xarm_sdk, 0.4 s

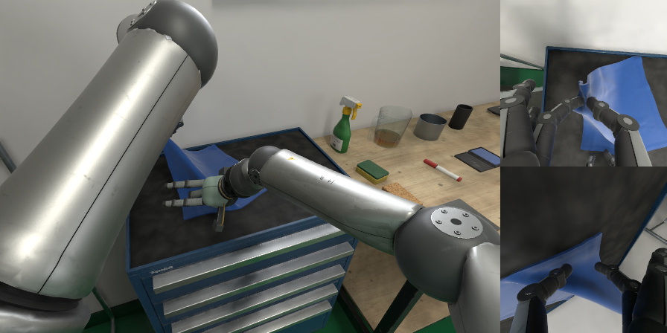R 562 381 1003, 17 66 -73, -59 66 46, 34, tips 0 -27 145, 23 101 131, 0 25 147, -23 102 129. L 653 559 1126, 19 28 -94, 72 -69 -7, 1, tips 0 13 145, 23 -78 145, 0 -6 146, -23 -77 145. Camera 135 41 1532, 72 34 -61, 43 -90 0
right.set_servo_cartesian([562.2, 380.6, 1003.1, 147.8, 30.1, -155.9])
right.set_gripper_position(228)
right.move_thumb(0.0, -26.9, 145.0)
right.move_index(23.0, 100.6, 131.0)
right.move_middle(0.0, 24.7, 146.8)
right.move_ring(-23.0, 102.3, 129.3)
left.set_servo_cartesian([652.7, 558.7, 1125.6, -176.0, -19.4, 44.5])
left.set_gripper_position(10)
left.move_thumb(0.0, 12.9, 144.6)
left.move_index(23.0, -78.3, 144.6)
left.move_middle(0.0, -6.2, 146.3)
left.move_ring(-23.0, -77.2, 144.9)

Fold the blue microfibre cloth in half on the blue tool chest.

right.set_servo_cartesian([561.8, 381.7, 996.3, 147.8, 30.2, -156.0])
right.set_gripper_position(234)
right.move_thumb(0.0, -27.5, 144.6)
right.move_index(23.0, 103.1, 128.6)
right.move_middle(0.0, 24.8, 146.9)
right.move_ring(-23.0, 102.4, 129.2)
left.set_servo_cartesian([652.9, 558.4, 1125.7, -176.0, -19.4, 44.5])
left.set_gripper_position(0)
left.move_thumb(0.0, -3.3, 137.1)
left.move_index(23.0, -78.0, 144.8)
left.move_middle(0.0, 17.3, 132.8)
left.move_ring(-23.0, -78.1, 145.0)
